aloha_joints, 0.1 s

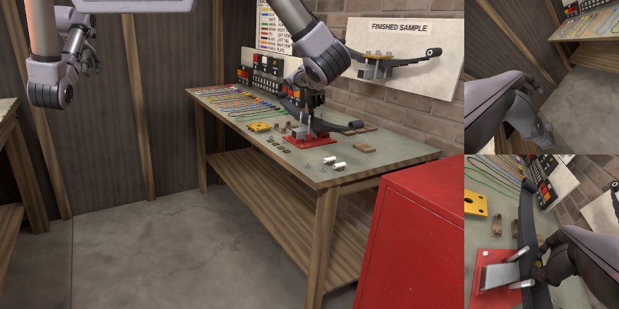R joints -17 40 93 9 -42 34, 396 -558 976, 0 -17 -99, 95 -32 5, 9, tips 16 29 124, 22 64 126, 5 43 74, -11 40 66, -27 38 60. L joints 1 10 129 8 -93 6, 441 299 1143, 0 0 -100, -100 1 0, 38, tips 15 -10 115, 24 -82 117, 5 -43 74, -11 -40 66, -27 -38 59. Torso joints 758. Base. Camera -801 -149 1353, 91 -6 -41, -7 -100 -1
[0.013, 0.177, 2.256, 0.148, -1.615, 0.107, 0.39, 0.015, -0.010, 0.115, 0.024, -0.082, 0.117, 0.005, -0.043, 0.074, -0.011, -0.040, 0.066, -0.027, -0.038, 0.059, -0.303, 0.694, 1.619, 0.157, -0.741, 0.597, 0.10, 0.016, 0.029, 0.124, 0.022, 0.064, 0.126, 0.005, 0.043, 0.074, -0.011, 0.040, 0.066, -0.027, 0.038, 0.060, 0.758, 0.000, 0.000, 0.000]

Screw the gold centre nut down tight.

[0.013, 0.176, 2.256, 0.145, -1.615, 0.105, 0.39, 0.016, -0.010, 0.115, 0.024, -0.082, 0.117, 0.005, -0.043, 0.074, -0.011, -0.040, 0.066, -0.027, -0.038, 0.059, -0.355, 0.833, 1.609, 0.635, -0.541, 0.048, 0.11, 0.016, 0.027, 0.125, 0.022, 0.063, 0.126, 0.005, 0.043, 0.074, -0.012, 0.040, 0.065, -0.027, 0.038, 0.060, 0.758, 0.000, 0.000, 0.000]
